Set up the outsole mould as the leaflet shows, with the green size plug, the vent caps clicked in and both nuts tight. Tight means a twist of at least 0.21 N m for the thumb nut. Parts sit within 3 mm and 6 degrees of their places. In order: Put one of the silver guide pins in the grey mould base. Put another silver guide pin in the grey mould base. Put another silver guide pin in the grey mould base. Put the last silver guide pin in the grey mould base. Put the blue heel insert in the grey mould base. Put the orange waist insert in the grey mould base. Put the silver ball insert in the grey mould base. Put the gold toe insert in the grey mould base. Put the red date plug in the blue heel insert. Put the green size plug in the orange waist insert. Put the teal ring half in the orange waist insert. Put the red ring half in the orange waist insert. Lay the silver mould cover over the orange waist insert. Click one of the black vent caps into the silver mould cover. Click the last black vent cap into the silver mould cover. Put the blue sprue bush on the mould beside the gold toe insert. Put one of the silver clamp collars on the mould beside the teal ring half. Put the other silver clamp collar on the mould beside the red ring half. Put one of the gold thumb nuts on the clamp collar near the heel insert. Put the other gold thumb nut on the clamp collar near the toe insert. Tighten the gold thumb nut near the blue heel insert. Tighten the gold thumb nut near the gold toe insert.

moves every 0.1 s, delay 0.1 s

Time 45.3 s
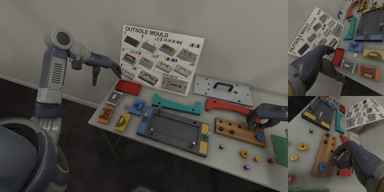C550 R624637325500600499417501555006t515536625i524557626m507558625r490540565l478539559e622598243 L463611365500600499410500456096t515512623i521394624m504394625r487393622l472396602e424608301

Rt501504498i499498499m499499499
Rt501509497i499497498m499498498r500500498l500500498
Rt501512496i499496498m499498498r500500497l501500497
Rt501510497
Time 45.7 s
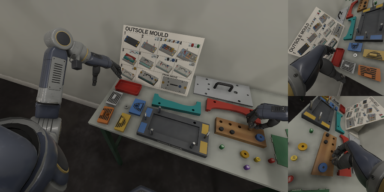C550 R624637325500600499417501555004t515537624i524556625m506557625r490540564l478539558e622598243 L463611365500600499410500456096t515512623i521394624m504394625r487393622l472396602e424608301

Rm500496498r500500497l501501498
Ri499495498r500500497l501500498
Rl500500498
R499496499r500500497l500500498
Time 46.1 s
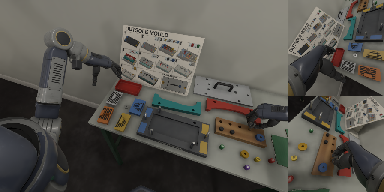C550 R624637325500600499417501555003t515538624i524557625m506556624r490540561l479540555e622598243 L463611365500600499410500456096t515512623i521394624m504394625r487393622l472396602e424608301

R500490499t501509497l500500498
R498484499i499494498r500501497l500501498
R493482499l500501498
R481483501
